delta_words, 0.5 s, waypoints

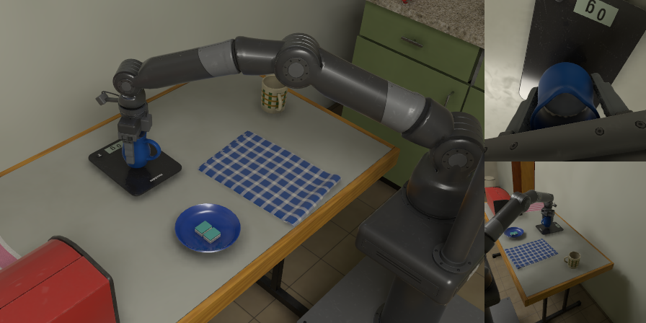R -237 997 1183, -2 100 0, 16 0 99, 74. Camera 1077, 3 66 75, 100 -5 0

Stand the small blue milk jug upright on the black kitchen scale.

R down 10 tipaway 0 close 6
